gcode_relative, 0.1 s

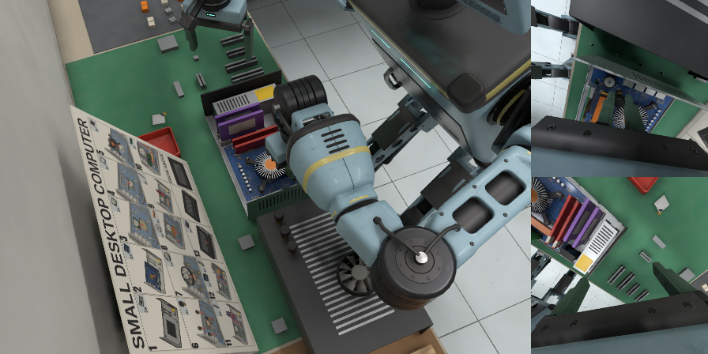R 401 -278 957, 0 0 -100, 70 -71 0, 110. L 387 0 856, 0 0 -100, 100 1 0, 17. Base. Camera 668 400 1641, -24 -45 -86, -87 50 -2

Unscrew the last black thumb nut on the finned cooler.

T2 G91 G1 X0.3 Y0.1 Z0.0 A0.0 B0.0 C12.4 S13.5
